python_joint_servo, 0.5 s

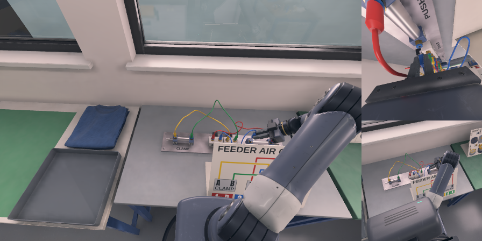R joints 42 61 72 38 76 -139, 487 -202 105, 14 68 -72, -98 21 1, 13. Torso joints 581. Base. Camera 17 157 781, 63 4 -78, 6 -100 0
arm.servo_j([0.729, 1.064, 1.260, 0.666, 1.324, -2.424])
arm.gripper.move(0.013)
torso.move(0.581)
base.move(0.000, 0.000, 0.000)

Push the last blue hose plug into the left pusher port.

arm.servo_j([0.728, 1.062, 1.262, 0.667, 1.323, -2.423])
arm.gripper.move(0.000)
